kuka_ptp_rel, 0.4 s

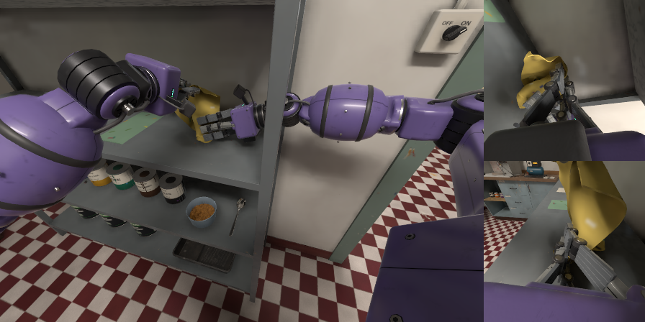R joints 70 93 -40 108 -43 18 -39, 699 -183 961, 62 72 -32, 70 -69 -19, 0. L joints 99 39 -37 109 -148 64 -65, 715 -149 1089, 75 -60 -27, 4 -37 93, 0. Torso joints 294. Camera 213 -41 1231, 68 -38 -62, -48 -87 0

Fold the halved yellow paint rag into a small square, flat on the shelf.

R: PTP_REL {A1 -8.33, A2 0.85, A3 8.81, A4 -0.13, A5 7.69, A6 6.74, A7 -8.64}
L: PTP_REL {A1 -3.23, A2 5.82, A3 1.32, A4 6.96, A5 3.10, A6 -2.76, A7 -3.51}
L: GRIP(0.7)
